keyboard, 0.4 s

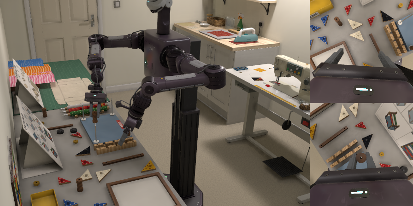R -315 812 1645, -5 89 -45, -99 0 10, 27. L -134 783 1370, -42 91 5, 13 0 99, 110. Base. Camera 997, 1 41 91, 100 -1 0

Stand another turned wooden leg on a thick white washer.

R> f7 s1 x27
